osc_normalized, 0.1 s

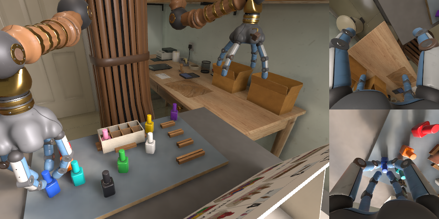R 601 -559 88, 0 0 -100, 45 89 0, 30, tips 0 -25 179, 25 0 179, 0 25 179, -25 0 179. L 599 221 218, 0 -1 -100, 0 -100 1, 195, tips 0 110 179, 110 0 179, 0 -110 179, -110 0 179. Camera 1020 -528 445, -68 54 -49, 61 79 2

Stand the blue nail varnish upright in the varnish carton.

[0.000, 0.000, 0.000, 0.000, 0.000, 0.000, 0.78, 0.000, 0.013, 0.000, -0.013, 0.000, 0.000, 0.000, -0.019, 0.000, 0.013, 0.000, 0.000, 0.000, 0.000, 0.000, 0.000, 0.000, 0.000, -1.00, 0.000, 0.000, 0.000, 0.000, 0.000, 0.000, 0.000, 0.000, 0.000, 0.000, 0.000, 0.000]
